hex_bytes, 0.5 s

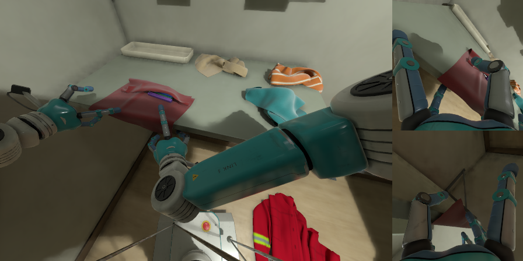R -87 333 240, -26 38 89, -96 0 -28, 50, tips 0 -32 123, 92 0 112, 0 32 123, -97 0 108. L -317 268 317, 26 31 92, 8 -95 30, 69, tips 0 41 124, 96 0 109, 0 -41 123, -96 0 108. Base. Head 0 52. Camera 1054, 0 79 61, 100 0 0

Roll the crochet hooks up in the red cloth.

7FF80E80C800800800B9E80085C8077F98008088007A080480C80080C7F983A7C4800800800FFF8006B978079A80084C8009DE71E86A800857800800800800800
